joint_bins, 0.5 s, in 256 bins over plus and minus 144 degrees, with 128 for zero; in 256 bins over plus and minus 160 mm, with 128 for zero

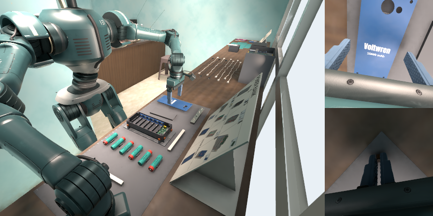R joints 71 39 -74 44 -102 82 37, 587 -411 22, 0 0 -100, -55 -83 0, 7. L joints 76 51 -91 109 -103 81 57, 424 216 43, 0 0 -100, -4 -100 0, 100. Torso joints 430. Base. Camera 754 -465 462, -43 72 -54, 85 52 2

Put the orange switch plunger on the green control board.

131 130 128 133 128 132 130 10 128 128 128 128 128 128 128 231 128 128 128 128
